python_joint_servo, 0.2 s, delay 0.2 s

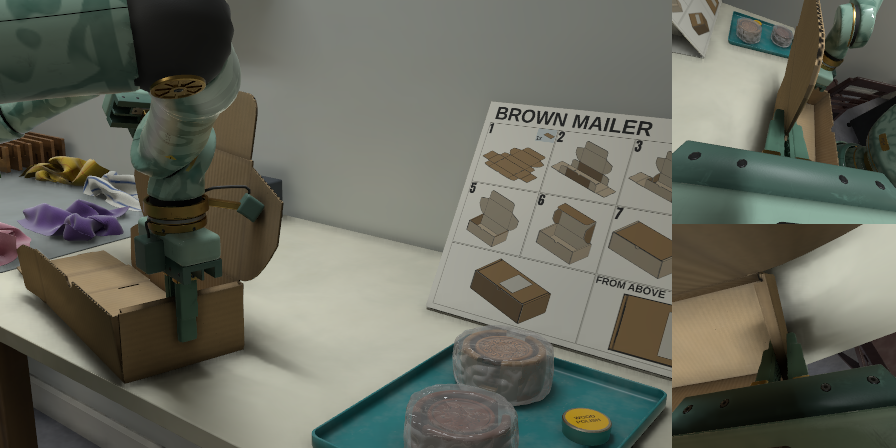R joints 110 20 -120 103 113 -72 92, 465 -72 828, 0 1 -100, 15 -99 -1, 9. L joints 56 44 -31 97 136 -93 -15, 529 162 985, 5 -86 -50, -98 -14 15, 3. Torso joints 256. Base. Camera 220 -890 1196, 46 84 -28, 88 -47 0
right.servo_j([1.926, 0.340, -2.087, 1.790, 1.977, -1.263, 1.597])
right.gripper.move(0.009)
left.servo_j([0.979, 0.776, -0.539, 1.685, 2.368, -1.617, -0.255])
left.gripper.move(0.003)
torso.move(0.256)
base.move(0.000, 0.000, 0.000)

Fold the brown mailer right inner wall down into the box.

right.servo_j([1.919, 0.328, -2.096, 1.781, 1.973, -1.267, 1.603])
right.gripper.move(0.004)
left.servo_j([0.974, 0.772, -0.537, 1.687, 2.359, -1.607, -0.256])
left.gripper.move(0.000)
